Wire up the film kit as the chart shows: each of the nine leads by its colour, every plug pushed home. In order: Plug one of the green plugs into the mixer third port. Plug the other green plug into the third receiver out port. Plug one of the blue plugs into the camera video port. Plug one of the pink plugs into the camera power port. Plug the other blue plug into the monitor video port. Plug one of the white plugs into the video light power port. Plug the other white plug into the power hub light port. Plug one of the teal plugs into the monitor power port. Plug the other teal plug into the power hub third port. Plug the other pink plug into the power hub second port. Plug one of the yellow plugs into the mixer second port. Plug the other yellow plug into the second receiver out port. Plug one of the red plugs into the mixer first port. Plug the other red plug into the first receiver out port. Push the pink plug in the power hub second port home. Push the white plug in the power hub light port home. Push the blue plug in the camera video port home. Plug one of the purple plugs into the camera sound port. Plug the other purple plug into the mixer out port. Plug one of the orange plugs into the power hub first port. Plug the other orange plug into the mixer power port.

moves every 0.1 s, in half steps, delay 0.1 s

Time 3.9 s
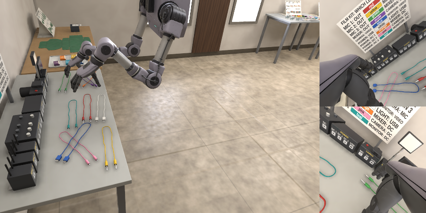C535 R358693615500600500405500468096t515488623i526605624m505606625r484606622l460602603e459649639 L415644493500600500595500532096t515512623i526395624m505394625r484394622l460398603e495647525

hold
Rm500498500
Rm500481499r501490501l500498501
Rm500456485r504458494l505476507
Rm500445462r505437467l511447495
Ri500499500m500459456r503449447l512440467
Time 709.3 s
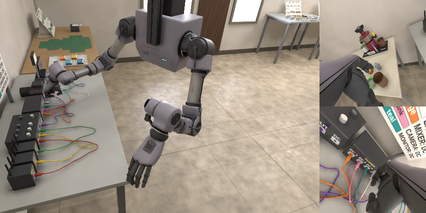C535 R346698551518589541404525488007t515531609i522561610m505544574r489541566l473538560e420655591 L491661380500600500564500577096t515512623i526394624m505394625r484394622l460398603e542664449

R505498513511468484500
R504500514510470485500
R505502513510470485500
R506502510510470485500
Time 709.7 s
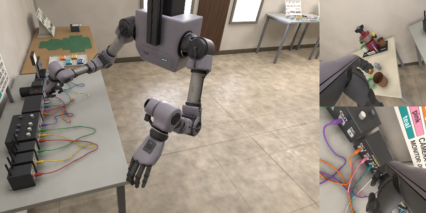C535 R347697554517584552412537469007t515531609i522561610m505544574r489541566l473538560e418652594 L491661380500600500564500577096t515512623i526394624m505394625r484394622l460398603e542664449

R506502510510470482500
R505500513510470482500
R505500513510470485500
R505502513509468483500
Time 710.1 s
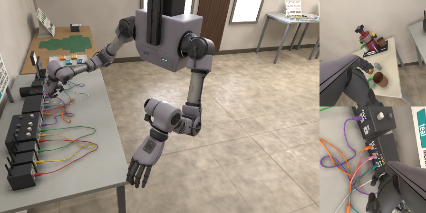C535 R348697557513577562427550454007t515531609i522561610m505544574r489541566l473538560e417650595 L491661380500600500564500577096t515512623i526394624m505394625r484394622l460398603e542664449

R507504512509468483500
R505504513509470483500
R505506513509470483500
R505506513509470483500
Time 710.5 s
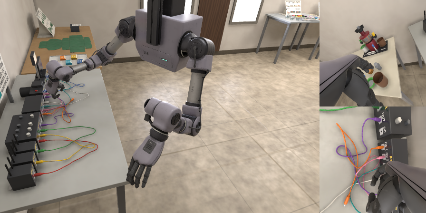C535 R349698560507571570447562442007t515531609i522561610m505544574r489541566l473538560e416649597 L491661380500600500564500577096t515512623i526394624m505394625r484394622l460398603e542664449

R505506513507470484500
R507506512506468483500
R507504512506468483500
R505504513503470482500
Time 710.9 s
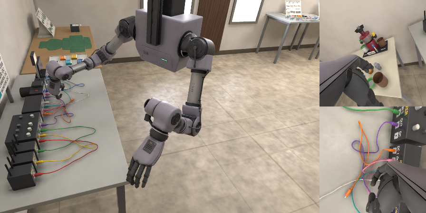C535 R350699563499567574469570436007t515531609i522561610m505544574r489541566l473538560e415647598 L491661380500600500564500577096t515512623i526394624m505394625r484394622l460398603e542664449

R505506513502470483500
R504506514502470483500
R505506513501468481500
R506504515499468482500
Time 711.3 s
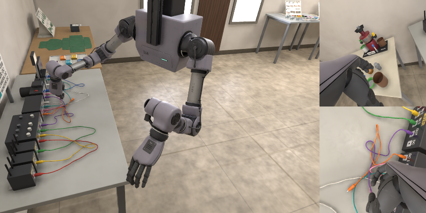C535 R351701566490567573495573432007t515531609i522561610m505544574r489541566l473538560e414645600 L491661380500600500564500577096t515512623i526394624m505394625r484394622l460398603e542664449

R507504517497470483500
R507504517494470482500
R507506517493470481500
R507506517495472480500
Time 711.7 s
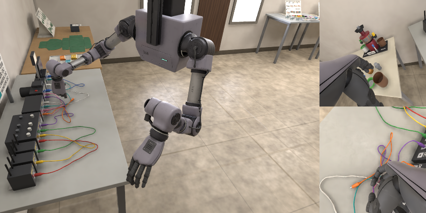C535 R352702569483571568521570432007t515531609i522561610m505544574r489541566l473538560e412638606 L491661380500600500564500577096t515512623i526394624m505394625r484394622l460398603e542664449

R508506518494474478500
R508506518491474477500
R507508519491474477500
R508510521492474475500
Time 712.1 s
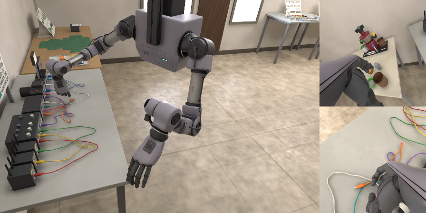C535 R354704573482578560546561435007t515531609i522561610m505544574r489541566l473538560e409633608 L491661380500600500564500577096t515512623i526394624m505394625r484394622l460398603e542664449

R508512518489476474500
R507512517488478475500
R507514519488478475500
R507516519488478475500
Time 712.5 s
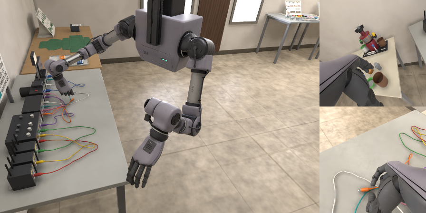C535 R356706576486584552565547440007t515531609i522561610m505544574r489541566l473538560e408633607 L491661380500600500564500577096t515512623i526394624m505394625r484394622l460398603e542664449

R507518519486478476500
R506520518484480477500
R505524516484482477500
R502532511486486476500
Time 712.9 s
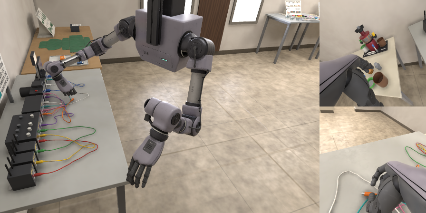C535 R358711580497592539582525448007t515531609i522561610m505544574r489541566l473538560e407637601 L491661380500600500564500577096t515512623i526394624m505394625r484394622l460398603e542664449

R501540506490490478500
R501536502493496483500
R500526500496500486500
R500518500500500488500
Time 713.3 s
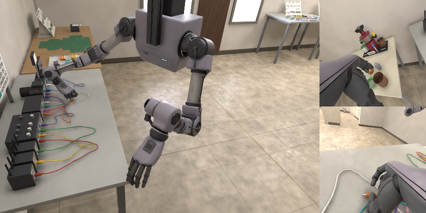C535 R358719581509594532586509450007t515531609i522561610m505544574r489541566l473538560e404644587 L491661380500600500564500577096t515512623i526394624m505394625r484394622l460398603e542664449

R501510497
R502504499502498499500
hold
R498500501
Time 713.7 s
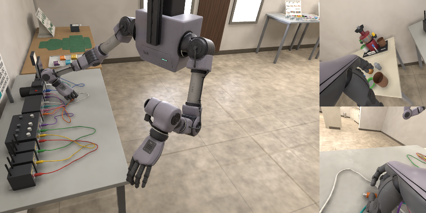C535 R359720581511594533587507451007t515531609i522561610m505544574r489541566l473538560e403644583 L491661380500600500564500577096t515512623i526394624m505394625r484394622l460398603e542664449

hold
hold
hold
R500504500t500498500i500502500
R500508500
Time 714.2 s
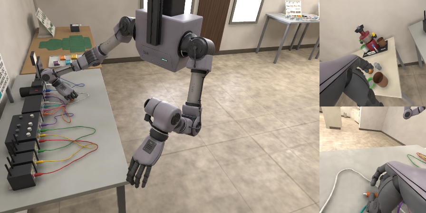C535 R359721581511594533587507451007t515531609i522562610m505544574r489541566l473538560e403644582 L491661380500600500564500577096t515512623i526394624m505394625r484394622l460398603e542664449

R500510500
R499510503500498500500
R499512503
R498512504500498500500
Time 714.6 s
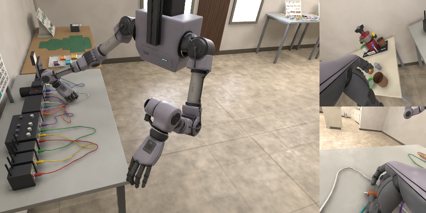C535 R359723581511594533587506452009t515529609i522563610m505544574r489541566l473538560e402645579 L491661380500600500564500577096t515512623i526394624m505394625r484394622l460398603e542664449

R499510503
R499508503
R500506500
R499504498
